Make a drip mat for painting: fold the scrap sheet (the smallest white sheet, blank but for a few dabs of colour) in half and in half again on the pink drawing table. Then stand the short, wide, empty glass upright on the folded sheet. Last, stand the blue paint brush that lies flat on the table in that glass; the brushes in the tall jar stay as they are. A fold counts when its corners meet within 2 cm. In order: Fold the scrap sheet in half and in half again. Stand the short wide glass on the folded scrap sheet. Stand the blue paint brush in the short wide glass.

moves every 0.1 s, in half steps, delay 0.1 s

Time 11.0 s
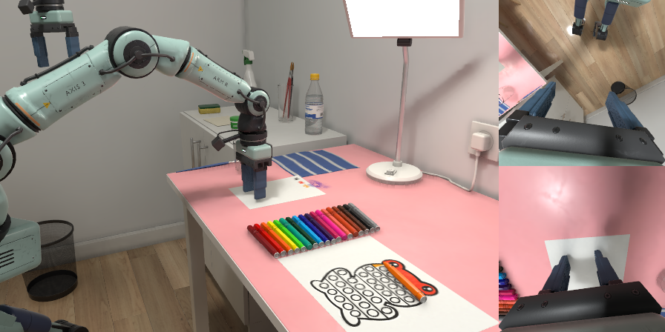C518 R504598503500600500452500588047e445508468 L383520534500600500407500538094e315474503

R500480500
R500480500500500500488
R500480500
R500484500500500500488
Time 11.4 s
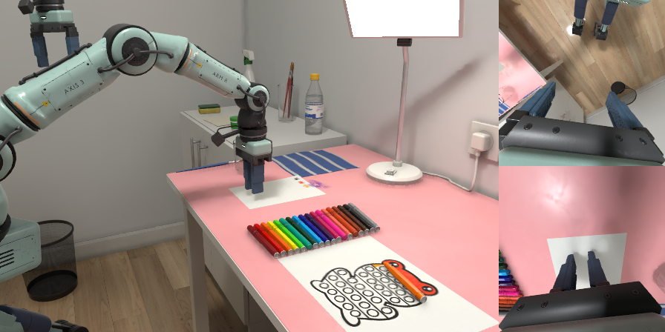C518 R504595503500600500452500588024e445506468 L383520534500600500407500538094e315474503

R500486500
R500490500500500500488
R500492500
hold
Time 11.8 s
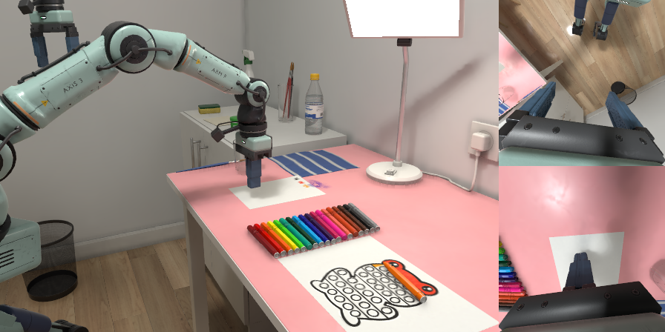C518 R504593503500600500452500588000e444505468 L383520534500600500407500538094e315474503

hold
hold
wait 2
R499496499499500499500
R491482495484500494500
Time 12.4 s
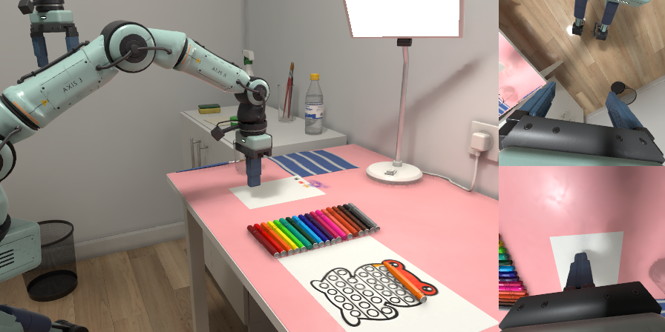C518 R504593503500600500452500588000e444505467 L383520534500600500407500538094e315474503

R482466487470502486500
R475458480454504479500
R475460469442506474500
R477472460435506470500
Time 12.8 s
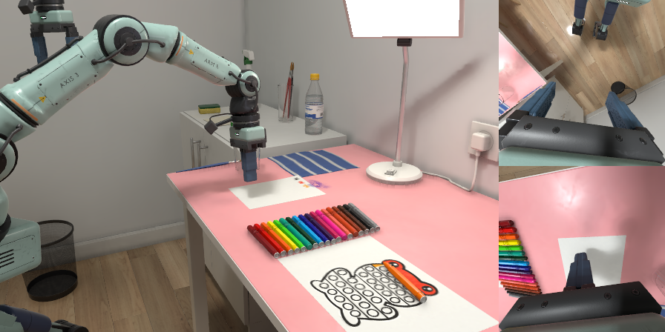C518 R501587500508598480455521586000e439501472 L383520534500600500407500538094e315474503

R482484454432506468500
R485492451431506466500
R485494451430508463500
R485496451430508463500
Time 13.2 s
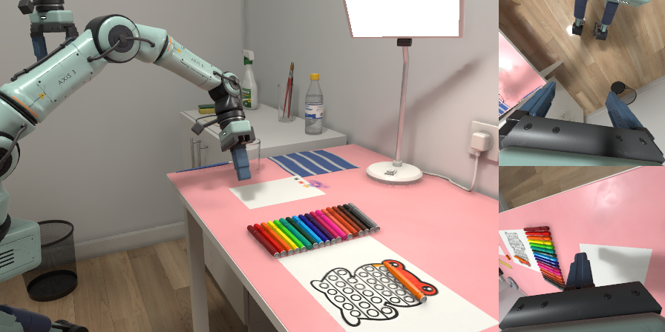C518 R498586493522581446464558573000e433504482 L383520534500600500407500538094e315474503

R484494455432506465500
R483498468441504470500
R481506485451504477500
R481518509468502484500
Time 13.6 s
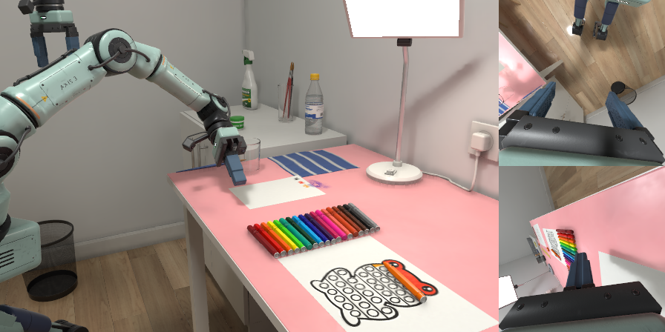C518 R495585487532555423478584550000e428512493 L383520534500600500407500538094e315474503

R480530528481502491500
R479536541
R481536542499500499531
R487518529500500500500
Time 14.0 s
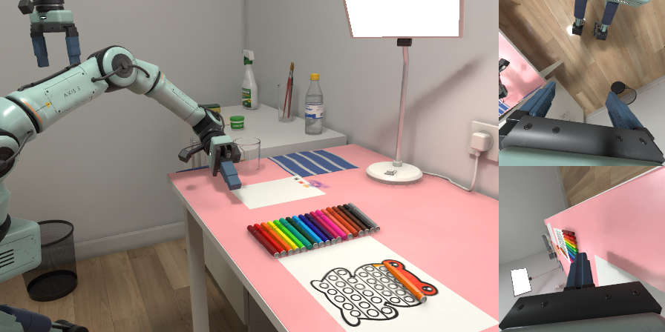C518 R492590492534547418482588543009e426521498 L383520534500600500407500538094e315474503

R494496513500500500540
R499478501500500500532
R500470503500500500515
R488474527
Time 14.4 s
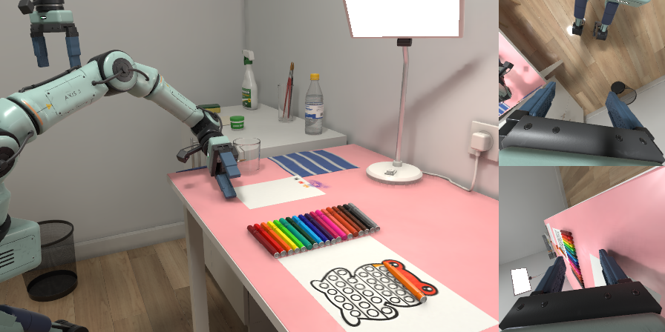C518 R491588494534547418482588543064e425520499 L383520534500600500407500538094e315474503

R476482559
R464488587500498503500
R463490596502494504494
R474488582505486513500
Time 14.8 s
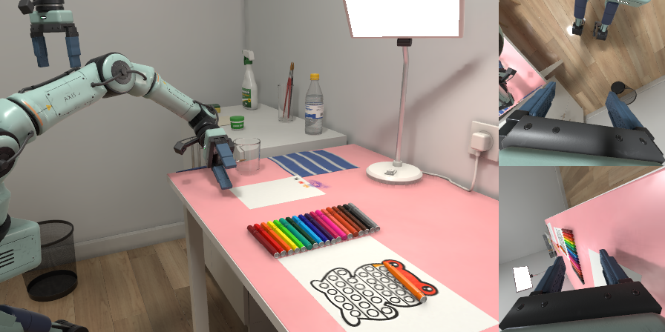C518 R487586504534547419481588543058e423525502 L383520534500600500407500538094e315474503

R489482560509474519495
R506478532511466526500
R518474516514458532492
R526472505516448542500
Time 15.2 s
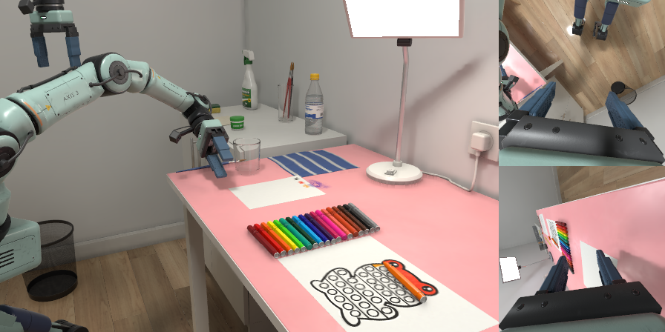C518 R487583512540556427464583544045e421519501 L383520534500600500407500538094e315474503

R531468501521438549492
R534470498522430556500
R533474500525426558493
R531484501525424558500
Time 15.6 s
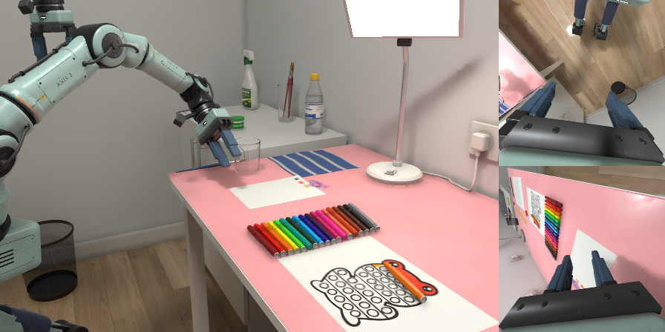C518 R492578512543575449430563533030e424502489 L383520534500600500407500538094e315474503

R529492504527424560493
R529498504525424558500
R526500505525422558493
R526502505525422558500
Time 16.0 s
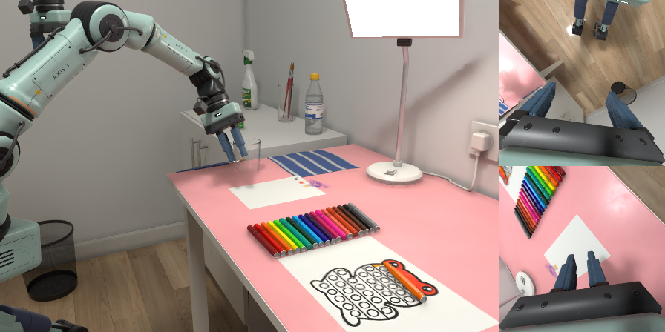C518 R496578512531592476406533506016e431495475 L383520534500600500407500538094e315474503

R523502505527424557496
R520500502525430553500
R516500501520440546500
R510500501514458532500
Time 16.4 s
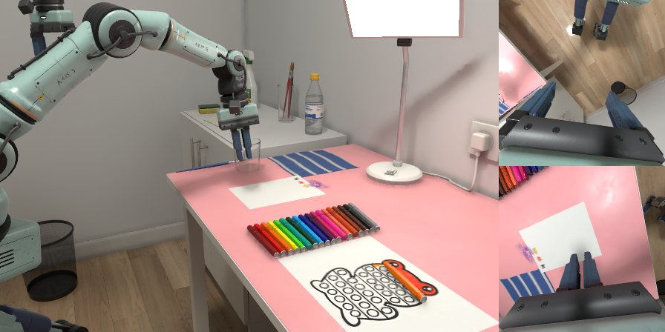C518 R499578513508600496404506472012e440499468 L383520534500600500407500538094e315474503

hold
R501500501505490507500
hold
hold
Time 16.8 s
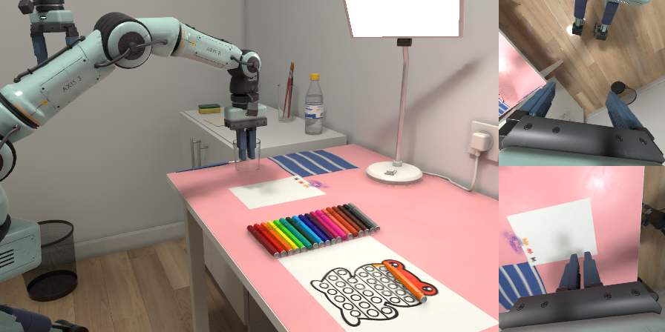C518 R500578513500600500407500462012e442502467 L383520534500600500407500538094e315474503

hold
R516504504504518498509
R531508507511538497519
R546512509517558494500
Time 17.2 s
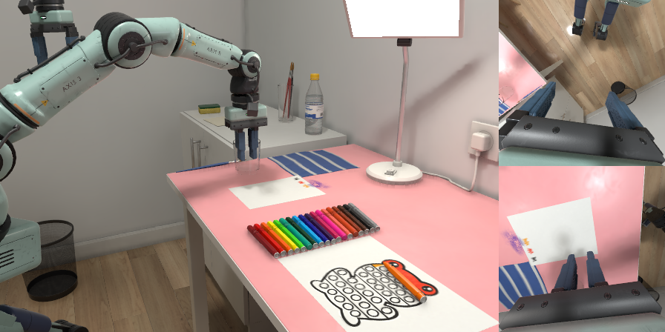C518 R501578513501600502405501469031e443503467 L383520534500600500407500538094e315474503

R554514512521568492511
R559516513522572491500
R560514514522574491511
R561514513522574491500
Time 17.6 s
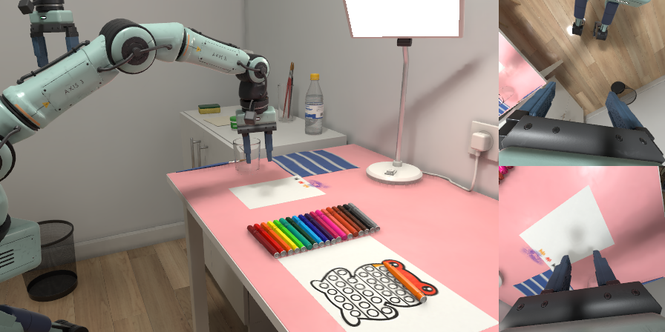C518 R510581515508599512400507506053e445506467 L383520534500600500407500538094e315474503

R560514511522574491511
R561514513524574489500
R563512511524574489510
R560514511524574489500
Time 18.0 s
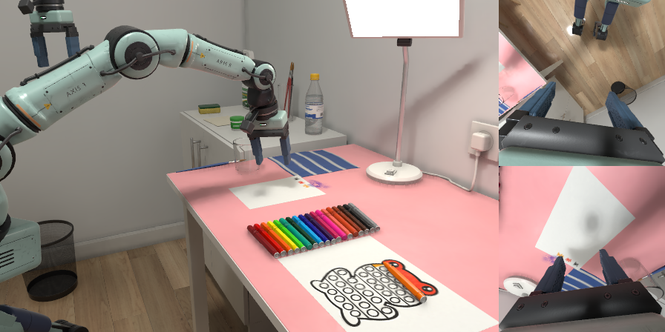C518 R519583517519596518411509545074e446509468 L383520534500600500407500538094e315474503

R561514510522574491511
R561512510522574491500
R561512510522574491509
R558512507522570491500
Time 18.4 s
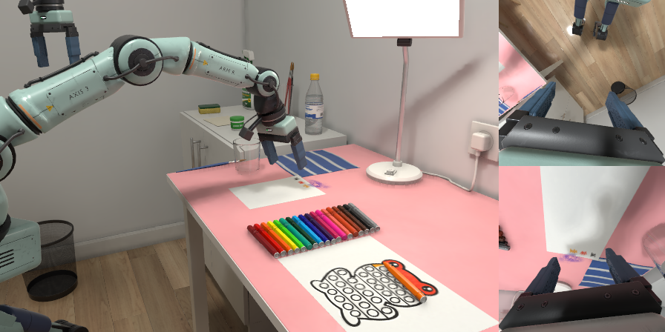C518 R529585518532593519437506577094e447513471 L383520534500600500407500538094e315474503

R553512508519564491500
R537508504514544494500
hold
R508502500504510498500
